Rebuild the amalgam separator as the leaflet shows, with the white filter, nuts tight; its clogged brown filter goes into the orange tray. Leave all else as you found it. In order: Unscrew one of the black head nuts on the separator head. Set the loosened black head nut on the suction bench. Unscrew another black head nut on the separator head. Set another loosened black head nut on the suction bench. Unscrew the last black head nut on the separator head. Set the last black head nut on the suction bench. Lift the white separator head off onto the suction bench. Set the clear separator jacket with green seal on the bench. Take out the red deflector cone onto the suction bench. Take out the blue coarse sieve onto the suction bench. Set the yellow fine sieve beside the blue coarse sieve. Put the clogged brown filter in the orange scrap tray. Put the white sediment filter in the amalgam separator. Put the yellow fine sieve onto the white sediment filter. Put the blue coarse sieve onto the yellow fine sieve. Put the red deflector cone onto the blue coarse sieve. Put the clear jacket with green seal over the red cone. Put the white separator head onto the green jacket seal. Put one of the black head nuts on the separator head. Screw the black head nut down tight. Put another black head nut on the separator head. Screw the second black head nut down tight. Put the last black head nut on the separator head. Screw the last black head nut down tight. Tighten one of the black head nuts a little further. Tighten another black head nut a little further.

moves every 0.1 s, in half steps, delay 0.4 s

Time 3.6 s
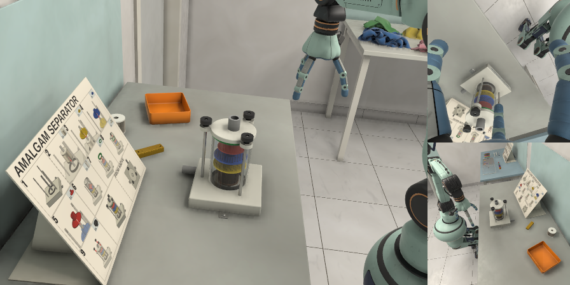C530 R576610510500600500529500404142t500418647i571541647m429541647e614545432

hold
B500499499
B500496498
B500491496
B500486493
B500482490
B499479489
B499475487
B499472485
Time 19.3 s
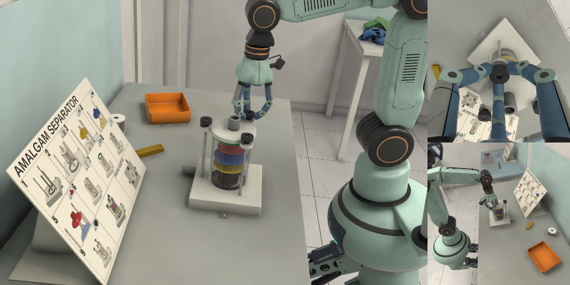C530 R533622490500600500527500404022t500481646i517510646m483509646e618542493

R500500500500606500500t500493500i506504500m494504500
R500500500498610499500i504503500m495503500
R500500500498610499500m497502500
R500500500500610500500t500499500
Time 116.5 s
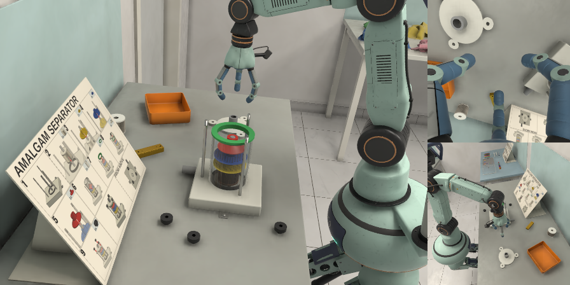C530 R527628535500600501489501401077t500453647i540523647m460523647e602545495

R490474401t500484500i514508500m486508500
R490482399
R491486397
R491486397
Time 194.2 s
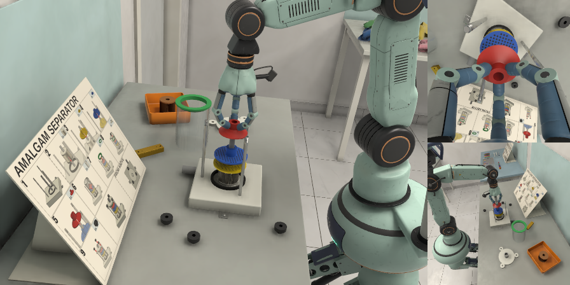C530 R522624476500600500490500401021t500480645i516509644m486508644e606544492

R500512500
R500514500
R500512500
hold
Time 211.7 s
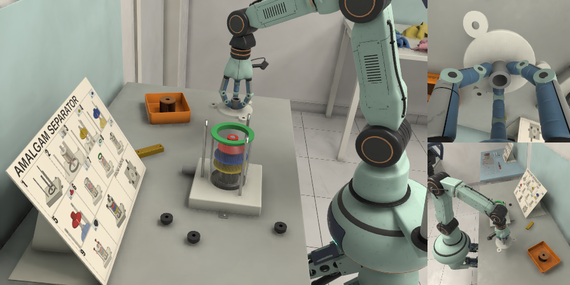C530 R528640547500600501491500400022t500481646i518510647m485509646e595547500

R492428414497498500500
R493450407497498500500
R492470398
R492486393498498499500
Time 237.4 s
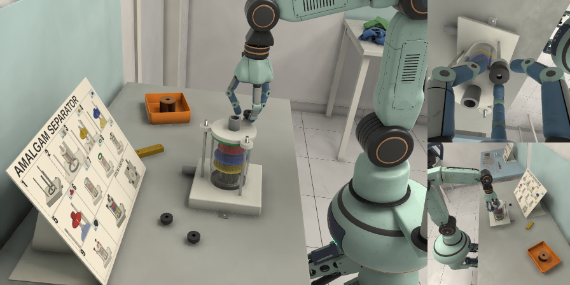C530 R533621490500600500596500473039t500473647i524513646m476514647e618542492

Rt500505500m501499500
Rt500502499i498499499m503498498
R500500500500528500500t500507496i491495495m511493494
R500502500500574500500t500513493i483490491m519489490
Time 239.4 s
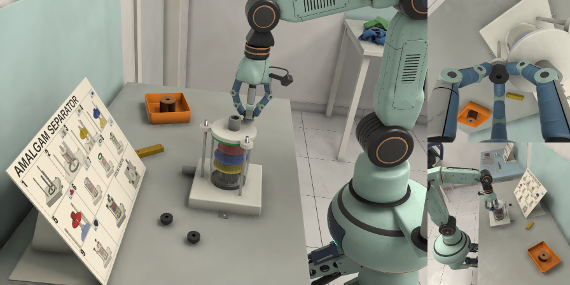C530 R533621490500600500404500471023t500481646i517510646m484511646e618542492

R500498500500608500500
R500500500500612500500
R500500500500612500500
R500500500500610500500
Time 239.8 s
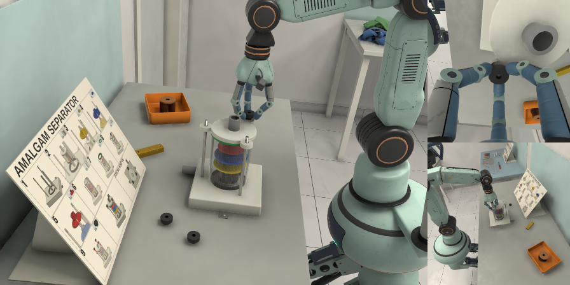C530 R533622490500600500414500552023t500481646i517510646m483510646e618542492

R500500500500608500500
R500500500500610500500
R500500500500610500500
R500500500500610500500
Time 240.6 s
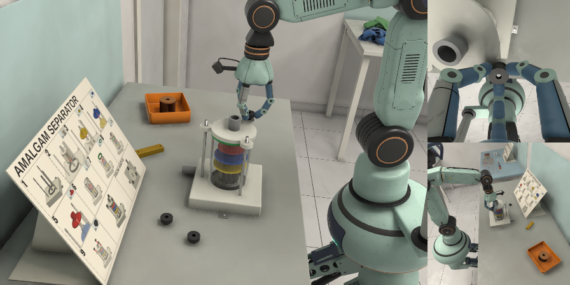C530 R533622490500600500560500580023t500481646i517510646m483510646e618542492

R500500500503478500500t500498500i502501500m498501500
R500500500503428500500t500496500i503502500m496502500
R500500500500398500500t500493500i506503500m495503500
R500500500498390499500t500493500i506503500
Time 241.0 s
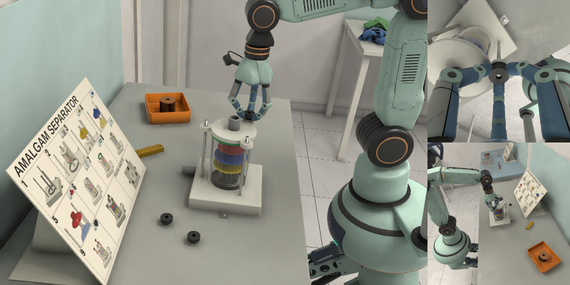C530 R533622490500600500597500525024t500481646i517510646m483510646e618542492

R500500500500392500500i504502501
R500500500500390500500t500499500
R500500500500390500500
R499500502500390500500
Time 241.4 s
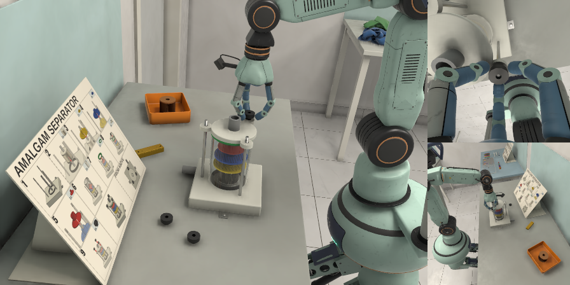C530 R533622490500600500568500573034t500475646i521513646m478512646e618542492

R499500502500392500500
R500500500500392500500
R500500500500390500500
R500500500500390500500
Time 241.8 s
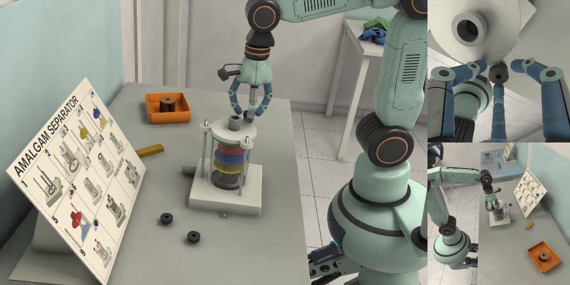C530 R533622490500600500491499600039t500472646i524514647m476513647e618542492

R500500500500390500500
R500500500500392500500
R500500500501392498500
R500500500501390498500
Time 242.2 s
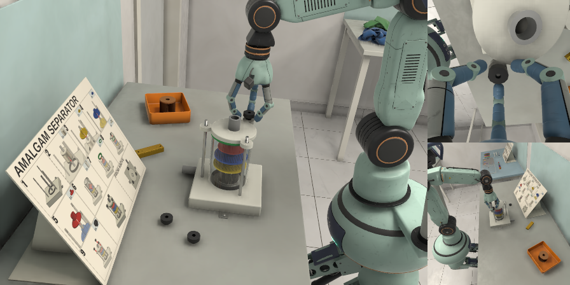C530 R533622490499600500420499561039t500472646i524514647m476514647e618542492

R500500500500390500500
R500500500500390500500
R500500500500392500500
R498500499500390500500
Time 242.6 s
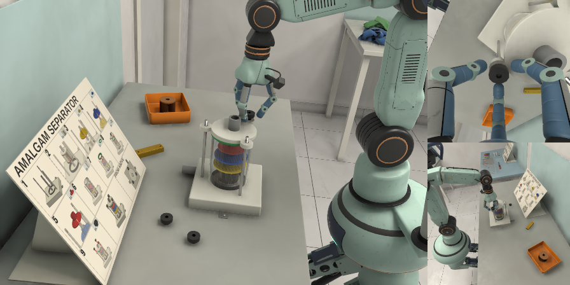C530 R533622490500600500402500482039t500472646i524514647m476514647e618542492

R500500500500390500500
R500500500501390498500
R500500500500392500500
R500500500500392500500
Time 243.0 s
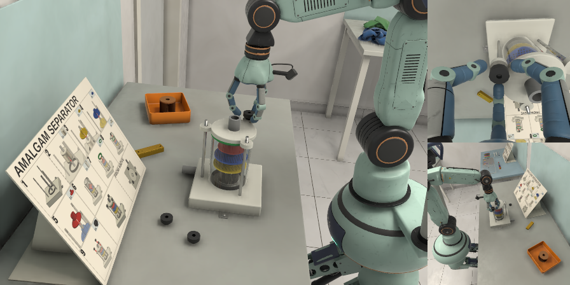C530 R533622490500600500447499415039t500472646i524514647m476514647e618542492

R500500500500390500500
R500500500500390500500
R500500500500390500500
R501500498500392500500t500501500i499499500m501500500
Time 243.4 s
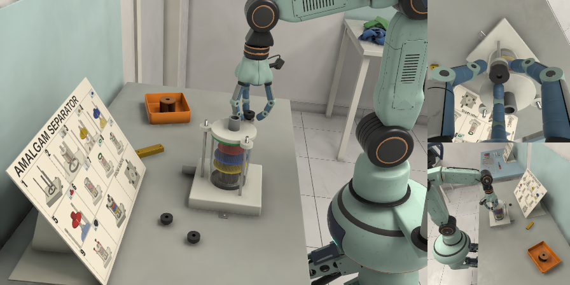C530 R533622490500600499527499404039t500472646i524514647m476514647e618542492

R501500498500420500500t500505500i495497500m504498500
R500500500500462500500
Rt500505500i495497500m504497500
Rt500505500i495497500m504497500
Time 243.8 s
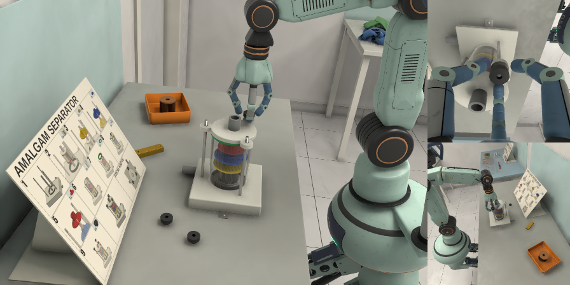C530 R533622490501600500590499456039t500472646i524514647m476514647e617542492

Rt500505500i495497500m504497500
Rt500505500i498499500m505498500
Rt500503499i495497498m505498498
R500500500500530500500t500509496i487493493m512493494
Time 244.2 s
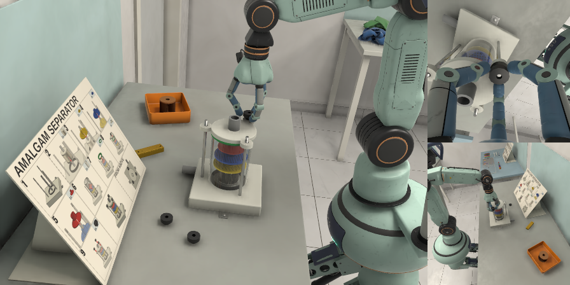C530 R533622490501600500598499482029t500478646i519511647m480511647e617542492

R502500501500574500500t500514492i481489488m518489489
R502500501500602500500t500511494i484492491m514491492
R500500500500608500500t500511495i484492492m515491492
R500500500502610501500t500513495i482492491m516490491
R500498500502610501500t500514493i480491489m518488489
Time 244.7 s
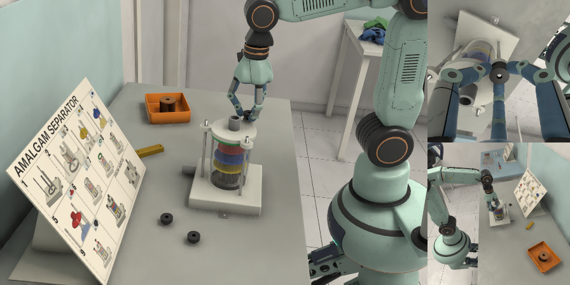C530 R533621490501600500596499473024t500480647i518510647m483511647e617542492

R500498500500610500500t500515492i479491488m519487488
R500500500500610500500
R498500499500610500500t500515493
R498498499500608500500
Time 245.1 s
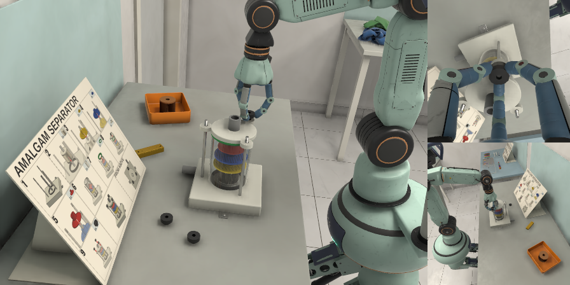C530 R533622490500600500547500412023t500481646i517508646m483510646e618542492

R498498499500610500500
R497500500500610500500
R499498502499608502500i478492489
R499498502499610502500
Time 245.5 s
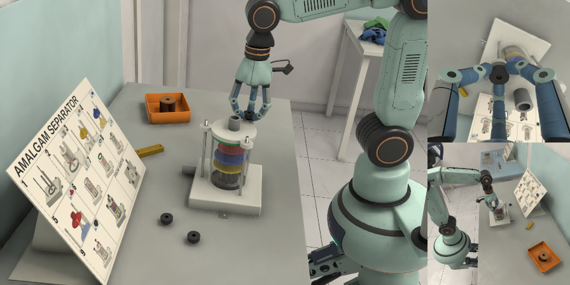C530 R533622490500600500466500406022t500481646i517508646m483510646e618542492

R499500502500610500500
R499500502500610500500
R499498502500610500500
R499500502500610500500
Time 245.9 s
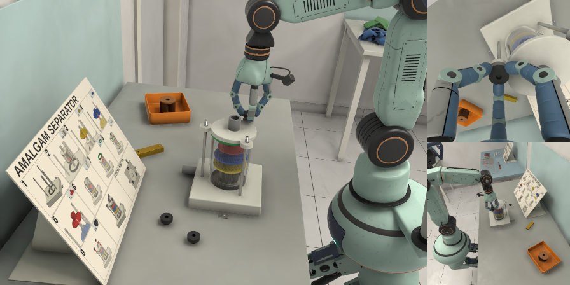C530 R533622490500600500408500461022t500481646i517508646m483510646e618542492

R499500502500610500500
R499500502500610500500i478493489m518487489
R500500503500610500500
R500500503500610500500
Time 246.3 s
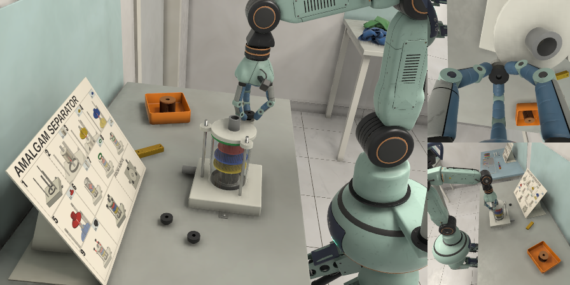C530 R533622490500600500410500543022t500481646i517508646m483510646e618542492

R502500501500610500500
R502500501500610500500
R502500501500610500500
R502500501501610498500
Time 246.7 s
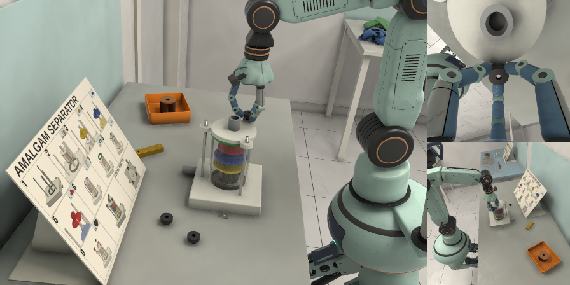C530 R533622490500600500471500596022t500481646i517509646m483509646e618542492

R500500500501610498500
R500500500500610500500
R501498498502580501500i480492489m520488488
R501498498500536500500
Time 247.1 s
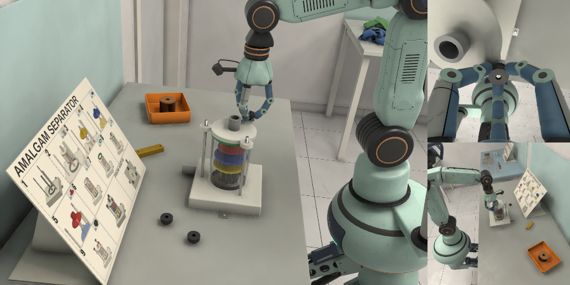C530 R532622490500600500551500586022t500481646i516509646m482509646e618542492

R501500498500508500500
hold
hold
Rt500514493i481492490m520489489
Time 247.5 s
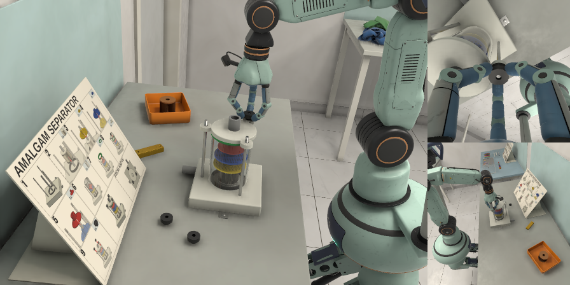C530 R533622490500600500596500527022t500481646i516509646m482509646e618542492

Rt500507497i491496496m510494495
Rt500499500i500500501m500500501
Rt500498500i502501500m498501500
R500494500500498500500t500496500i503502500m496502500
R498464496500494500500t500491500i508505499m492505499
R493434489500484500500t500497500i503502500m498502500
R472446471500448500500t500494500i507504500m495504500
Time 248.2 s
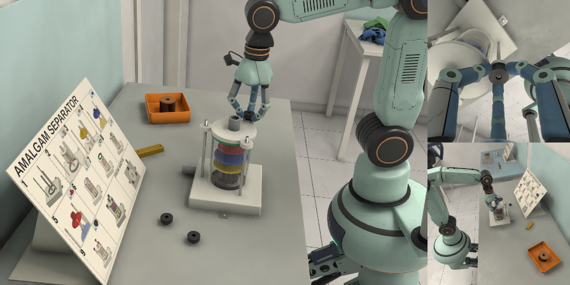C530 R533622490500600500597500524025t500480646i517510647m481510647e618542492

R448476450500410500500t500496500m497503500
R436494437501392498500
R437500435500392500500t500497500i503502500m497502500
R440502435498392499500
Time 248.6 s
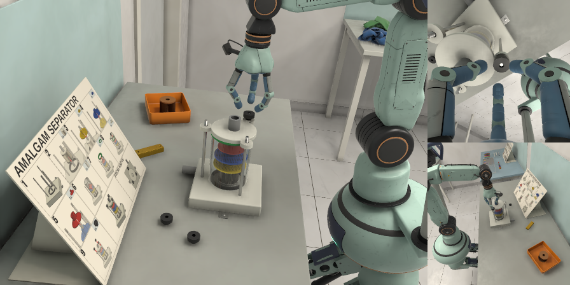C530 R531612488500600500594500534037t500473646i523513647m476513646e618542492

R438502437498392499500t500498500
R437504438497392500500
R440504438499392502500i501501500m499501500
R441510436499392502500t500499500
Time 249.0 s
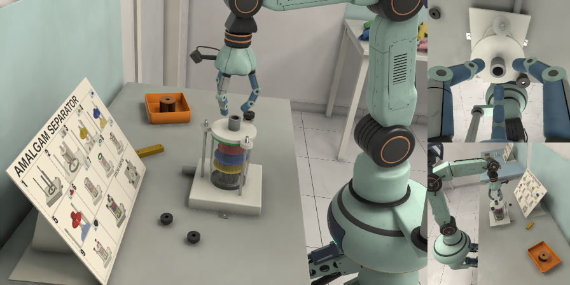C530 R518611474500600501540499591047t500469646i527515647m473516646e605544492

R444518436497394500500
R451528447497410500500
R462538462499432502500
R468554467499442502500
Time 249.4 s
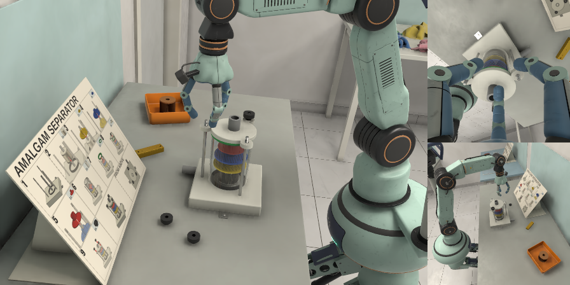C530 R505611461500600501460499592049t500467647i528516647m472516647e589549486

R469570468499446502500
R472588471499452502500
R477602475500456500500
R478606476500460500500
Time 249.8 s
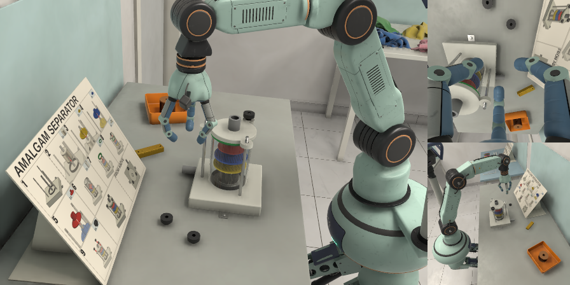C530 R495619450500600500413500550051t500467647i529517647m471517647e577556480

R480602477499464502500
R483594483499466502500
R488578490499472502500
R495546496499484502500
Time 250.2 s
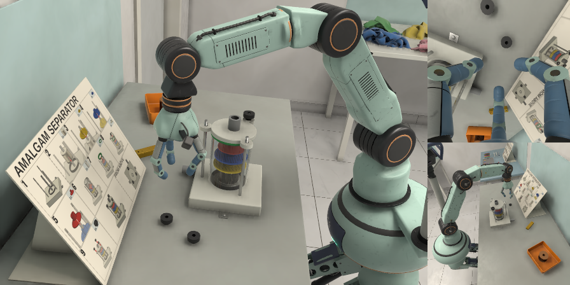C530 R489639443501600500401501516051t500467647i529517647m471517647e569562476

R500514500
hold
hold
R499530502
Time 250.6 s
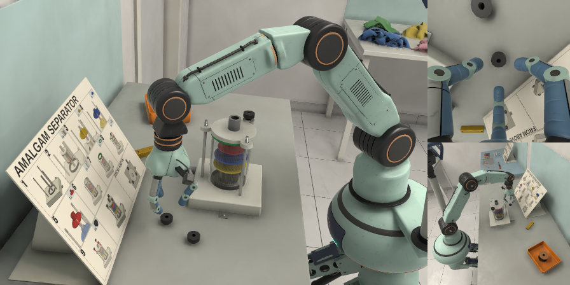C530 R486658440500600500400500493051t500467647i529517647m471517647e562569472

R497560503t500504500i497498500m503498500
R499556502t500504499i494496498m505497498
R500534500t500503500i497498500m503498500
R502516501t500505499i493496498m507496498
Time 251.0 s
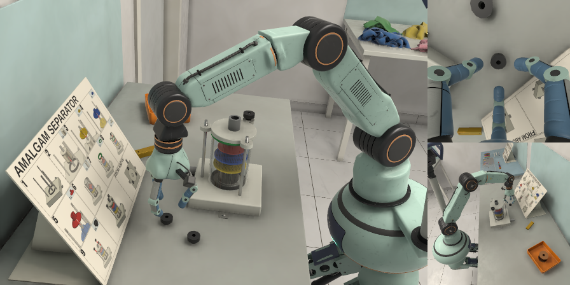C530 R486659440500600499400500492051t500467647i529517647m471517647e562569472

R500504500t500499501i501501501m499500501
Rt500500501m499500501
R500500500t500503501i498499501m502499501
Rt500505500
